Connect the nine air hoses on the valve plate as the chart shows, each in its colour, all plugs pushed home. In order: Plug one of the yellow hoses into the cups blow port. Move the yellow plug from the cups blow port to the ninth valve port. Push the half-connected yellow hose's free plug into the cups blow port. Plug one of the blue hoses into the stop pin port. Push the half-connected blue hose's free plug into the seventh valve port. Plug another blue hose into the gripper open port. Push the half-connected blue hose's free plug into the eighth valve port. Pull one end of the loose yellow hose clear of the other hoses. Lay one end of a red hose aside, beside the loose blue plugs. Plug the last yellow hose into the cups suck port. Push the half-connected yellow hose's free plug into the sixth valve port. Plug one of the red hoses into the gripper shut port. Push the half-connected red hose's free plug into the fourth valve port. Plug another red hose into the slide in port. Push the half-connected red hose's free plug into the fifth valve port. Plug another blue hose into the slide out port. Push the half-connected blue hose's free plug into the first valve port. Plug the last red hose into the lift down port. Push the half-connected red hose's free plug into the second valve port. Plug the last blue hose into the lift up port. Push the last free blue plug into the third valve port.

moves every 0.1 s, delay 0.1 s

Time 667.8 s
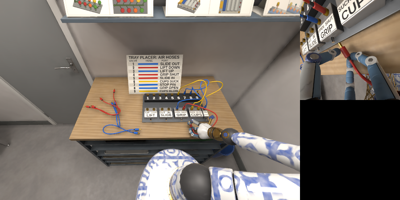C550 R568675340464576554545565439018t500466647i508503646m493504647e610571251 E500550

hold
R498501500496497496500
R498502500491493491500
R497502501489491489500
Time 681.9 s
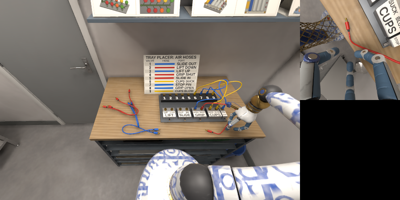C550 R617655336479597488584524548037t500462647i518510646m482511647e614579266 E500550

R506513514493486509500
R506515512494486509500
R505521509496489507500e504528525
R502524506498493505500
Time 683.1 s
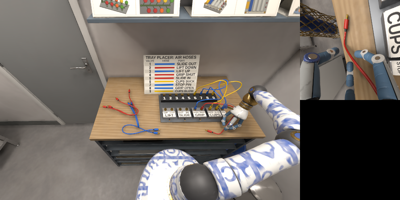C550 R619670343465588467561548563037t500462647i518510646m482511647e616598287 E500550

R500508500
hold
R500500500
hold
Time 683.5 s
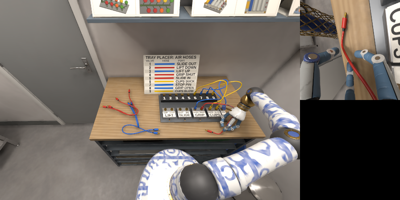C550 R619673343465587466560549563037t500462647i518510646m482511647e616599288 E500550

Ri496498501m504498501
hold
hold
Ri496498500m504498500
Ri496498500m503498500
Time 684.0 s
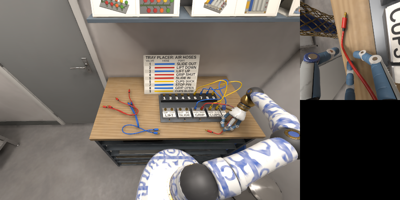C550 R619673343465587466560549563031t500462647i514508647m485509648e616599288 E500550

Rm503498500
Ri496498500m504497500
Ri496498500m504497500
Ri496497499m505497499
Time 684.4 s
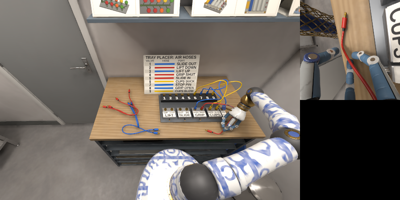C550 R619673343465587466560549563025t500463647i510506647m489506648e616599288 E500550

Ri497498499
hold
hold
R499496499497500503500
R499493499495500505500
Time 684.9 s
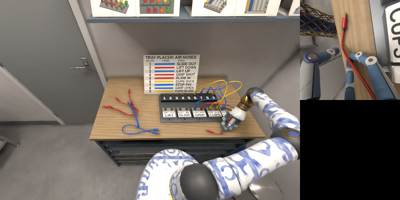C550 R619672343465587466560549563021t500463647i508504647m492504647e616600289 E500550

R499495499496500504500
hold
hold
hold
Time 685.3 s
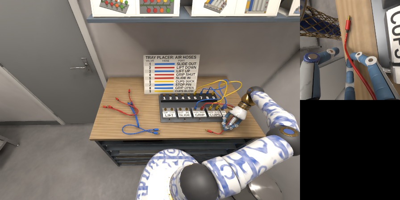C550 R619671342461584462558555561021t500463647i508504647m492504647e616600291 E500550

Rt500507500
Rt500506501
Rt500507501
Rt500507500
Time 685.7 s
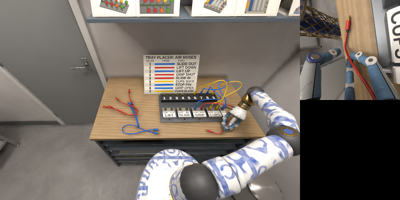C550 R619671342461584462558555560017t500468647i508504647m492504647e616600291 E500550

Rt500509499
hold
hold
hold
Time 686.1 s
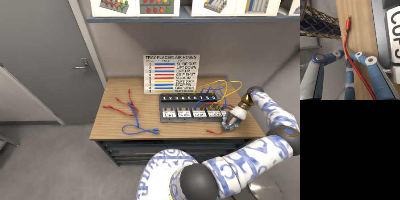C550 R619671342461584462558555560011t500477646i508504647m492504647e616600291 E500550

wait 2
Rt500504502
hold
Rt500504501
Rt500508499
hold
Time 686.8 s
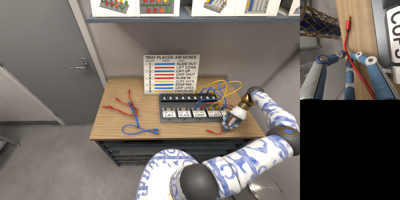C550 R619671342461584462558555560008t500481648i508504647m492504647e616600291 E500550

hold
hold
hold
hold
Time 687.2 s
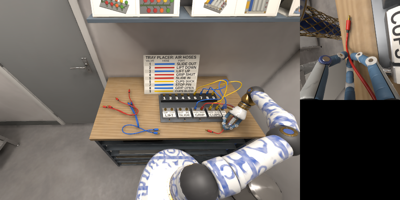C550 R619671342461584462558555560006t500485648i507505647m492504647e616600291 E500550

Rt500505499
hold
hold
hold
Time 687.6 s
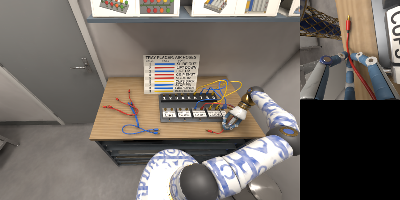C550 R619671342461584462558555560005t500487648i507506647m492504647e616600291 E500550

hold
hold
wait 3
R493484498499504501500e497481498
R484470496498509502500e497471492
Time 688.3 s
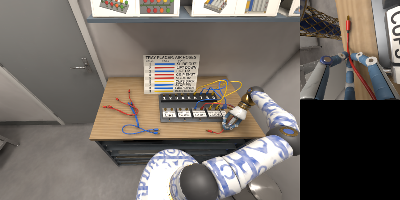C550 R618669342460583462559555559005t500487648i507506647m492504647e615598291 E500550

R477467493498511503500e499473484
R473472491498510504500
R469477491497509504500
R464480492497508505500
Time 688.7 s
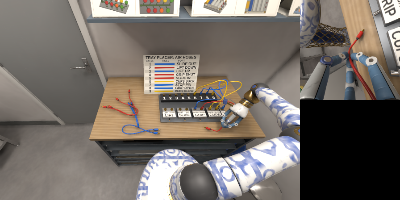C550 R607657339451581466564559548005t500487648i508506647m492504647e615587284 E500550

R461483493497508505500
R460483493497507505500e498486484
R459484494498506505500e498488486
R459487495498505504500e498490489
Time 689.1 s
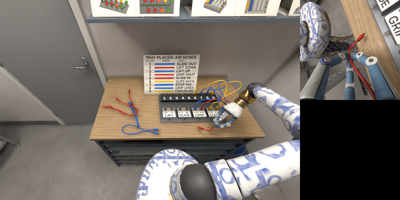C550 R590650336444576468565564540005t500488648i508506647m492504647e614580277 E500550

R459489497498504504500
R458491497498504505500
R458493497498503505500e497493497
R459496496498503504500e498496498
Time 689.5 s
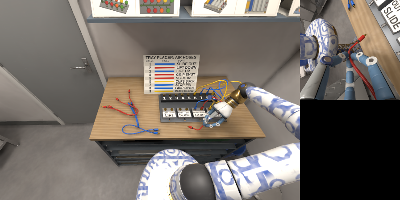C550 R573646335439573469564569535005t500488648i508506647m492504647e612576275 E500550

R458497498498503504500e499497500
R457498499499502504500e498497503
R456496499499501504500e497497506
R456494498499501504500e497497507
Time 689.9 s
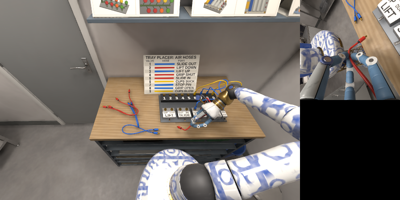C550 R555645334434569469562572531005t500488648i508506647m492504647e611574277 E500550

R455493499498500504500e496497511
R455495501e496499516
R456495504499499503500
R459495504499499504500
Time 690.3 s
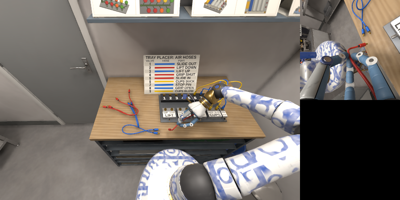C550 R536643334432566467559575530005t500487648i508506647m493504647e609573283 E500550

R466496503499499504500
R475498501
R486499500500500502500
hold
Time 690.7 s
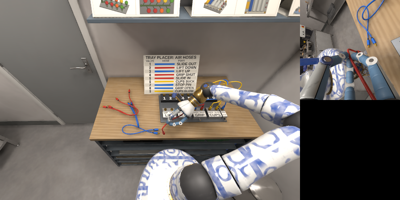C550 R526642335431563466556577530005t500488648i508507647m493504647e607573289 E500550

hold
hold
R500500500
hold
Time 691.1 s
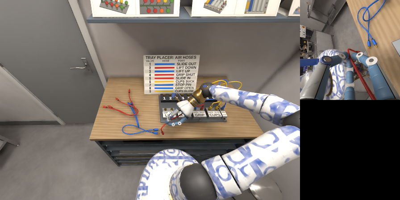C550 R525642335430563466555578530005t500487648i508507647m493504647e607573289 E500550

hold
R498499499
R496499498e500502501
R494499498e500502501
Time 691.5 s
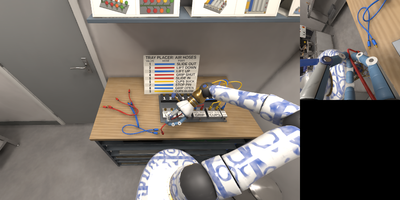C550 R525642335430563466555578530005t500488648i508507647m493504647e607573289 E500550

R494498498
R494498498
R495499498
R495499498
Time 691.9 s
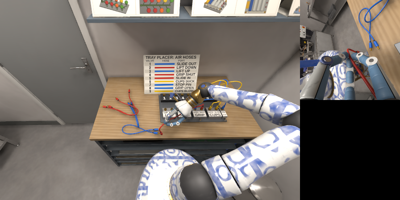C550 R522641334430563466555578530005t500488648i508507647m493504647e606573289 E500550

R495498497
R494498497
R494498498
R494498498
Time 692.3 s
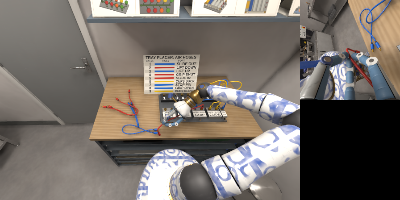C550 R520640333430563466555578530005t500488648i508508647m493504647e606572290 E500550

R494499498
R494499497
R494499497
R494499497
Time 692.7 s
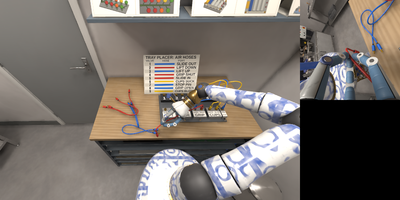C550 R518640332430563466555578530005t500489648i508509647m493504647e605571290 E500550

R493499497
R493499497t500501499
R500500500
hold
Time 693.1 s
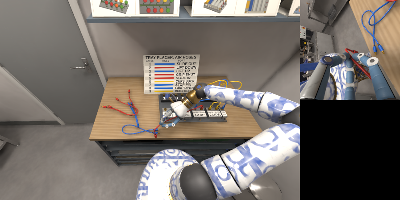C550 R517640332430563466555578530005t500490647i508510648m493504647e605571290 E500550

hold
hold
hold
hold
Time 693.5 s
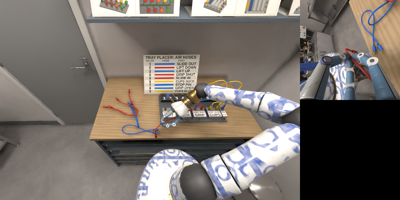C550 R517640332430563466555578530005t500490647i508510648m493504647e605571290 E500550

R497509503497500505500
R495518507495500510500
R494522510494499512500
R495520508494500511500
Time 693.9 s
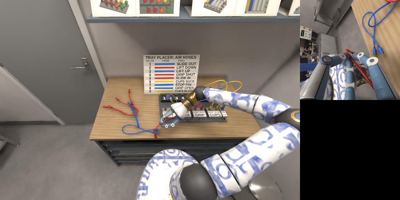C550 R516645335424552462546585525004t500490647i508509648m493504647e608581296 E500550

R496513504496500507500
hold
R499501500
hold
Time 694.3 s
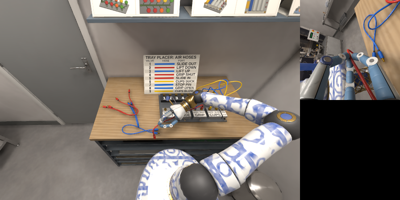C550 R515649336421546460540589522004t500490647i508508648m493504647e609588299 E500550

Rt500497500
R499500499
Rt500497500
hold
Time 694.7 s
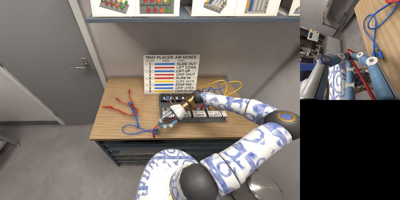C550 R515649336421546461541589522005t500487646i508507647m493504647e609588299 E500550

hold
hold
hold
hold
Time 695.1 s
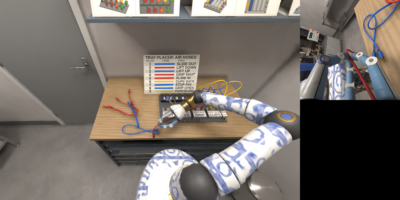C550 R515649336421546461541589522005t500487646i508506647m493504647e609588299 E500550

hold
hold
Rt500496500
hold
hold
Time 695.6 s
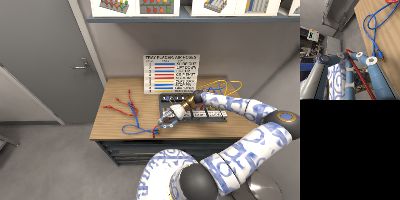C550 R515649336421546461541589522007t500484646i508505647m493504647e609588299 E500550

hold
hold
hold
hold
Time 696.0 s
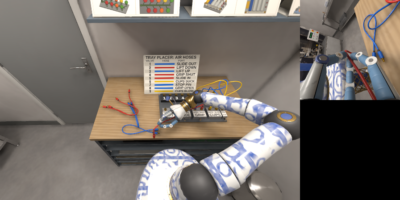C550 R515649336421546461541589522007t500483646i508505647m493504647e609587299 E500550

hold
hold
R499500500
R496500499
R495501499
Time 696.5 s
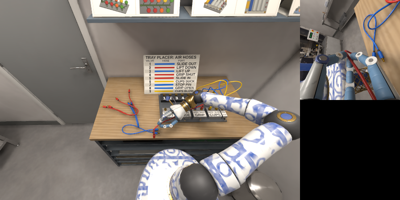C550 R515649336421546461541589522007t500483646i508505647m493504647e609587299 E500550

R494501499500501499500
R494501499e501502500
R494500499e501504501
R495500499e500502501
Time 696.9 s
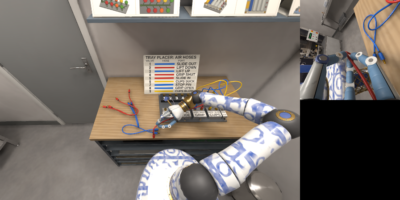C550 R512649336421547461542588522007t500483646i508505647m493504647e609588300 E500550

R495500499501501500500e499499501
R494500499
R494500500
R494500500
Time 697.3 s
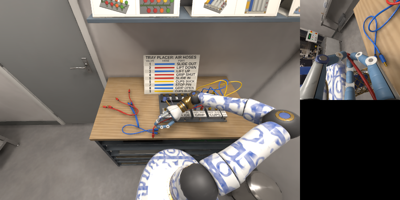C550 R510649335420547462542588522007t500483646i508505647m493504647e608588301 E500550

R494500500
R494500500
R494500500500501500500
R494500499
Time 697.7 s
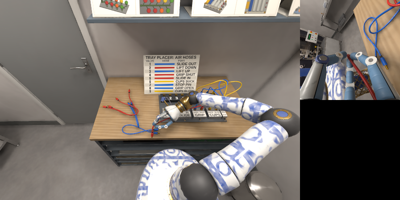C550 R508650335420547462542588522007t500483646i508505647m493504647e607588302 E500550

R494500499
R493500500
R493500500
R494500499500501501500
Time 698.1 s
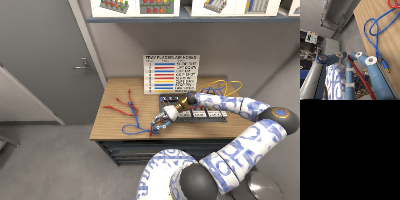C550 R505650335420548463542588522007t500483646i508505647m493505647e606587303 E500550

R494500499
R494501499
R493501500
R493500499
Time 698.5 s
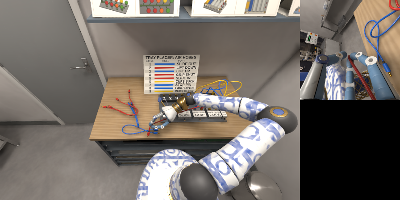C550 R503650335420547464542588522007t500483646i508505647m493505647e606588305 E500550

R493500499500501500500
R494500499
R500500500500500500500
hold
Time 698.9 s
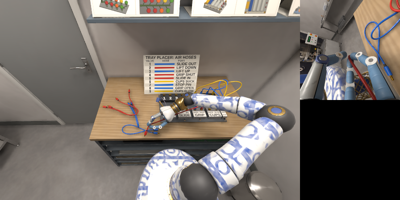C550 R500650335419547464542588521007t500483646i508505647m493505647e605588305 E500550

R500500499
hold
hold
hold
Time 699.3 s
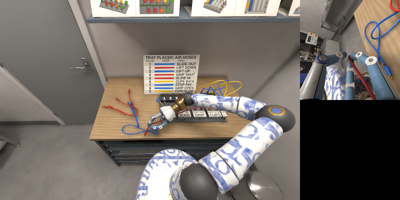C550 R501650335419547464542588521007t500483646i508505647m493505647e605588305 E500550

Rm501498499
Ri498498499
hold
Rm501499499
hold
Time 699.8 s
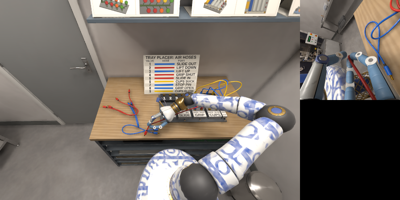C550 R501650335419547464542588521006t500483646i508504647m494504646e605588305 E500550

Ri498499499
hold
hold
hold
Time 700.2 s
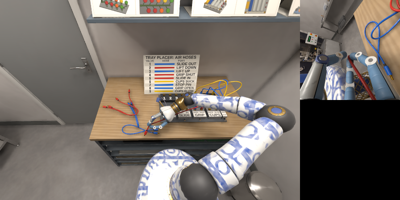C550 R501650335419547464542588521006t500483646i507504646m493504646e605588305 E500550

hold
R498500499
R495499498
R494499497500501499500
R494499496
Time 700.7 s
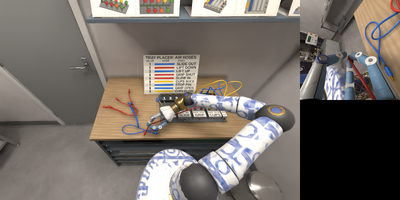C550 R500650335419547464542588521006t500483646i507504646m493504646e605587305 E500550

R493499496
R492499498
R500500500
R502500499
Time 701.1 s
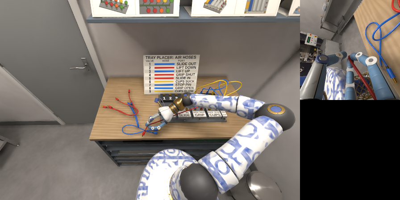C550 R499650334419547465543588521006t500483646i507505646m494504645e604587305 E500550

hold
hold
hold
hold
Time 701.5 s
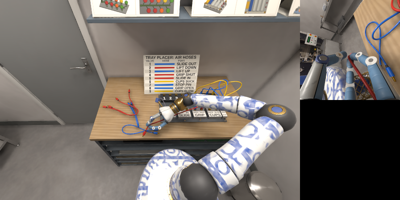C550 R499650334419547465543588521006t500483646i507505646m494504645e605586305 E500550

hold
R496500498499500500500
R494500497
R493500497500500501500
R492500497
